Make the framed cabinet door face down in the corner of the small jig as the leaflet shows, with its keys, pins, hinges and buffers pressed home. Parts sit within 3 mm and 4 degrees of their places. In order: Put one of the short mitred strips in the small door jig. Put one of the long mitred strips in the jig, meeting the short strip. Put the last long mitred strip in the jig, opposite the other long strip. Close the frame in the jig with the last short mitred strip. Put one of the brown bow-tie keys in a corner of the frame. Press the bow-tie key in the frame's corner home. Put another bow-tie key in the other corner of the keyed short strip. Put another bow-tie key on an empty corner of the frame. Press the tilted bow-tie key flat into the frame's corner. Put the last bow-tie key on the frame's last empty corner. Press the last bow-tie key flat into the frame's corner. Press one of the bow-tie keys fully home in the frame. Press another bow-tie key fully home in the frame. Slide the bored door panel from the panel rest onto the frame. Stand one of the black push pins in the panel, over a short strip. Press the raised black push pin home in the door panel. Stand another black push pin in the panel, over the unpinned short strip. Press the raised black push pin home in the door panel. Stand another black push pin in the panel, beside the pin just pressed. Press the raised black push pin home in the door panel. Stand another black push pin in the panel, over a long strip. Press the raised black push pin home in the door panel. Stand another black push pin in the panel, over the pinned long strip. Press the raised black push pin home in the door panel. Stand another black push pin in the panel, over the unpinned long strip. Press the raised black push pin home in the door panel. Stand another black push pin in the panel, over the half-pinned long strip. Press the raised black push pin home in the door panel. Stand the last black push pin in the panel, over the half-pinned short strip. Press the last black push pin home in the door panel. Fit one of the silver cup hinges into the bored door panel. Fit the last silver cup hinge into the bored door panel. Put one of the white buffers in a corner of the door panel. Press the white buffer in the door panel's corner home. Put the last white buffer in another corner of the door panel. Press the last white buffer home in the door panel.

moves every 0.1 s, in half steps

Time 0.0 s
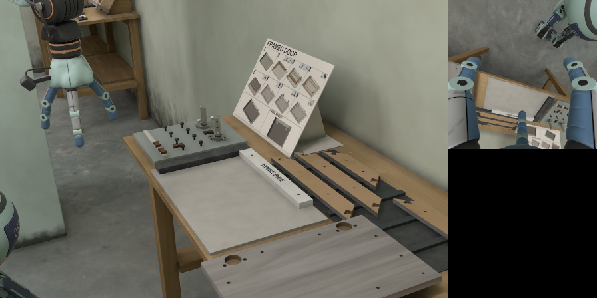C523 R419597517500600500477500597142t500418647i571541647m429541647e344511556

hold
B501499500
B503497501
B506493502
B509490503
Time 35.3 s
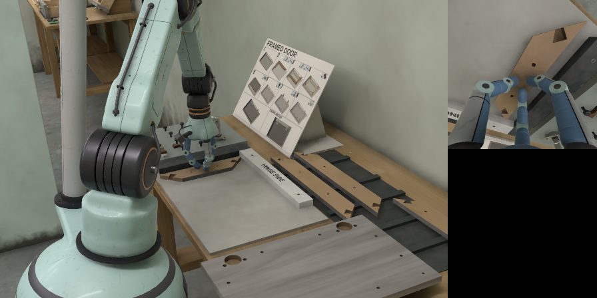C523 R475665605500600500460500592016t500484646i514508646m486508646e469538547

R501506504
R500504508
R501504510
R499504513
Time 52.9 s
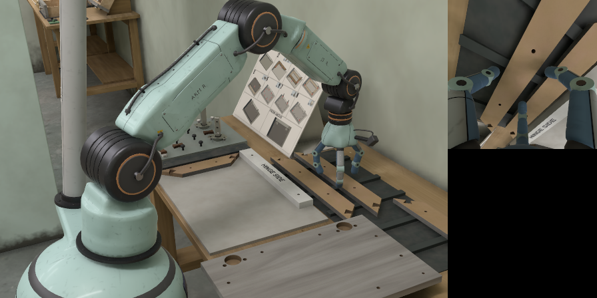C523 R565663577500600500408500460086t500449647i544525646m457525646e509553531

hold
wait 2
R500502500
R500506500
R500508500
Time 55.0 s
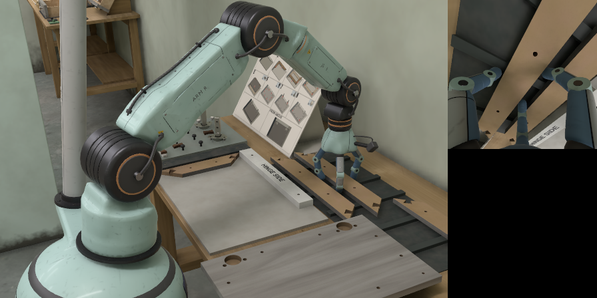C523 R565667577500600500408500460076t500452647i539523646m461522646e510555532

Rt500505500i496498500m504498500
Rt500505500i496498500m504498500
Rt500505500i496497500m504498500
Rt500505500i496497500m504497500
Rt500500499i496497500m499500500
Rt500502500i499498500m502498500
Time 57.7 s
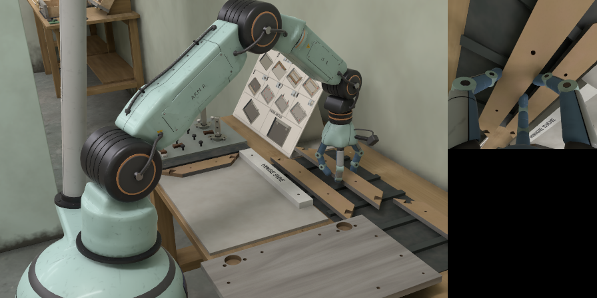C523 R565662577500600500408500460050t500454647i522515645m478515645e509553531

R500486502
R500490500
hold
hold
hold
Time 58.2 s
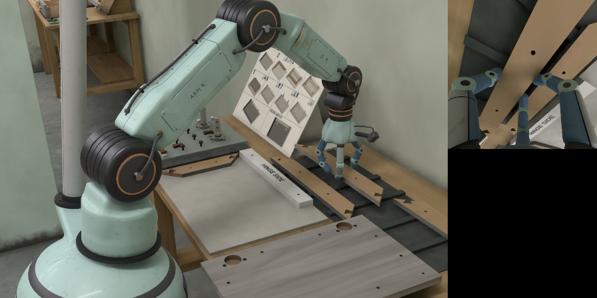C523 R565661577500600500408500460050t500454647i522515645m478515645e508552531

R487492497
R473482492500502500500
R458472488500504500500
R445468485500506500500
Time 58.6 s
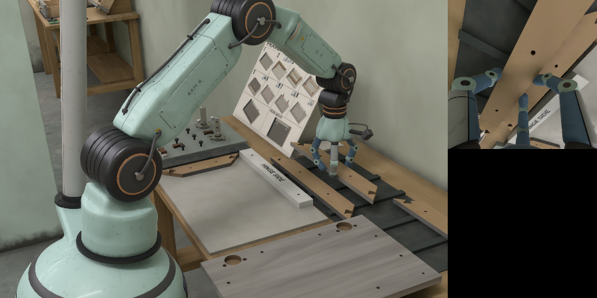C523 R560657576500600500408500462050t500454647i522515645m478515645e505546529

R438472483500506500500
R434478484500508500500
R431484487500516500500
R427486489500526502500
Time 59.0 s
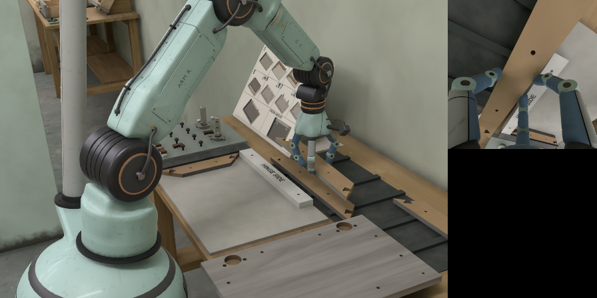C523 R546652572501600500405501469050t500454647i522515645m478515645e496536525

R419488491499530502500
R415492490499530502500
R417492490500530500500
R424492492500530500500
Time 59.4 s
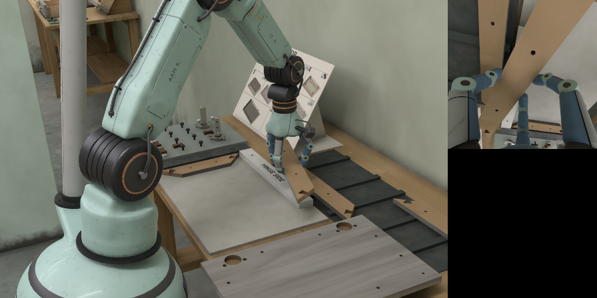C523 R528650570501600500400501492050t500454647i522515645m478515645e486528522

R439494495500530502500
R451498496500530502500
R467498498500532502500
R477500498499534502500
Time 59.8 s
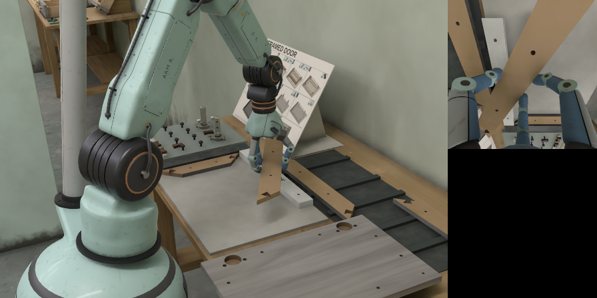C523 R517650569500600500401500515050t500454647i522515645m478515645e481525520

R481500499498534500500t500525493i501485497m500485497
R484498500500532500500
R484498500500534500500
R485500500500534500500
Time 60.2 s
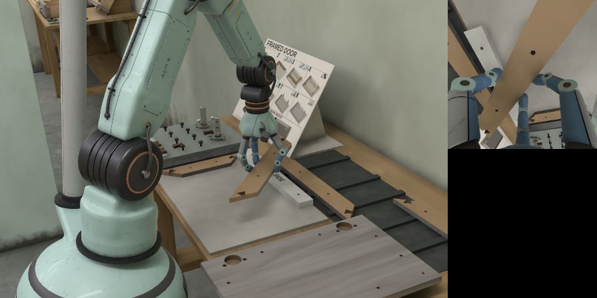C523 R513650569500600500409500540051t500454647i522515645m478515645e480524519

R487500499500534500500
R488500501500534500500
R488500501500532500500
R489500499500532500500
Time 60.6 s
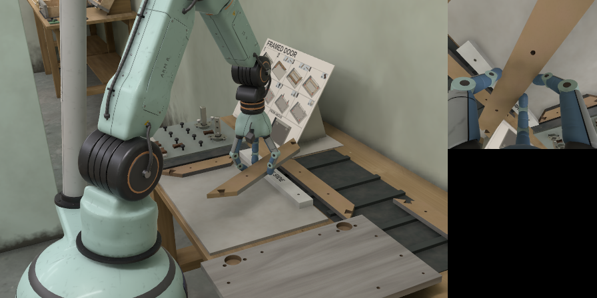C523 R510650569500600500422500562051t500454647i522515645m478515645e479523519

R491500498500534500500
R494500500500534500500
R494500501500534500500
R496498501500534500500
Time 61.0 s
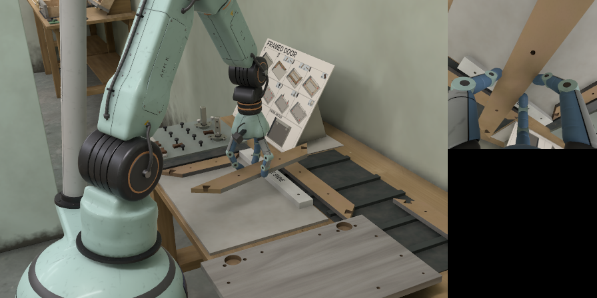C523 R508650569500600500441500580051t500454647i522515645m478515645e478523519

R496498501502534500500
R499500502502534500500
R499500502500534500500
R499500502500534500500
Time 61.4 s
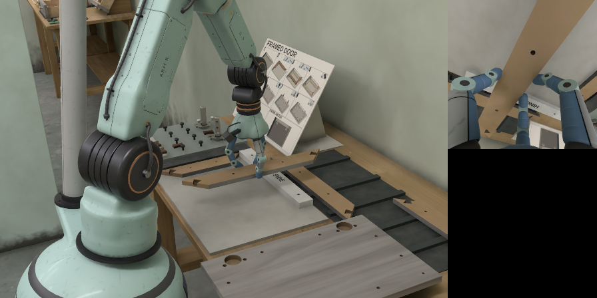C523 R508650569500600500460500592051t500454647i522515645m478515645e478523519

R499500502500534500500
R500500502500534500500
R501500504500534500500
R501500504500534500500
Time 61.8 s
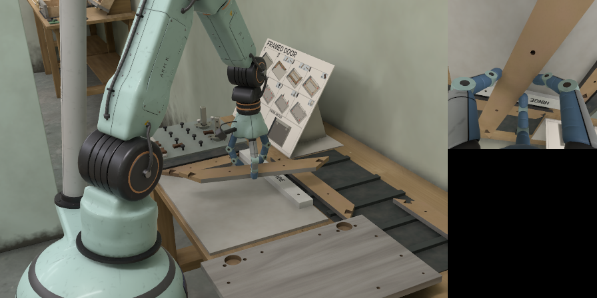C523 R508650570500600500489500599051t500454647i522515645m478515645e478523520

R501500504500534500500
R503502503500534500500
R503502503500534500500
R501502504500534500500
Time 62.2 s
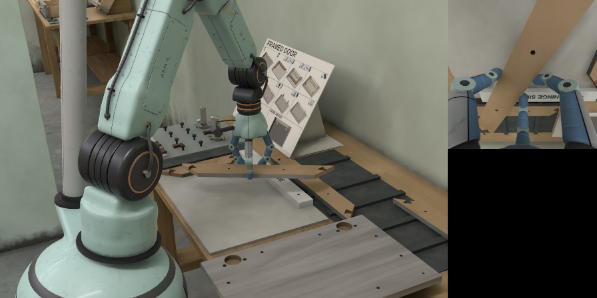C523 R508651571500600500515500599051t500454647i522515645m478515645e478524520

R501502504500534500500
R501504504500534500500
R503504503500534500500
R503504503500534500500
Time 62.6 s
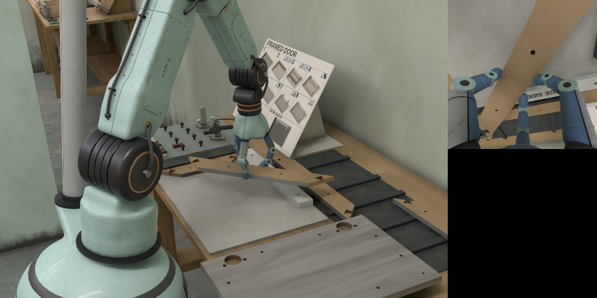C523 R509652572500600500540500592051t500454647i522515645m478515645e479524521

R503502505500534500500
R503502505500532500500
R503506505500534500500
R503508505500534500500
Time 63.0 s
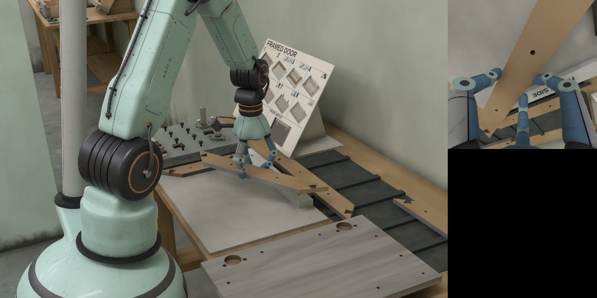C523 R509653573500600500562500578051t500454647i522515645m477515645e480525523

R506508507500534500500
R506510509500534500500
R508514508500534500500
R509514510500532500500
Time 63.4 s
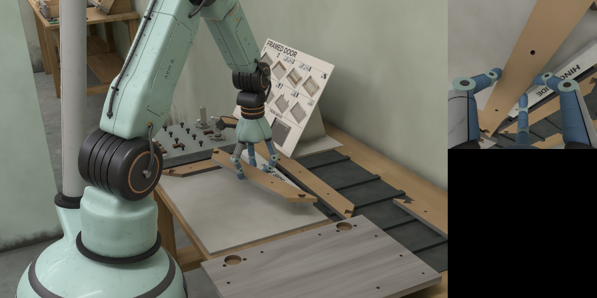C523 R511655574500600500580500559051t500454647i522515645m477515645e482527525

R509512510500530500500
R506512509500526500500
R504510507500520500500
R503506505500512498500
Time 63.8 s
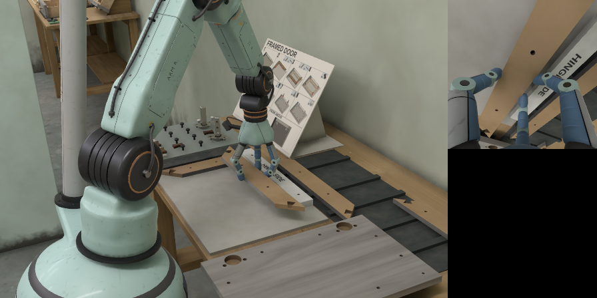C523 R512658576500600500591500542051t500454647i522515645m477515645e483530528

R502502501500506498500
R500500500500502500500
hold
hold
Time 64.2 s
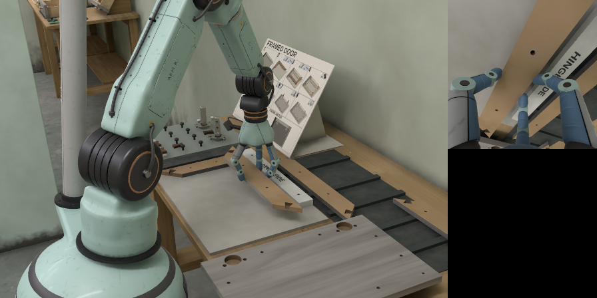C523 R512659577500600500592500540051t500454647i522515645m477515645e484530528

hold
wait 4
R501514498
R503526497
R505532497
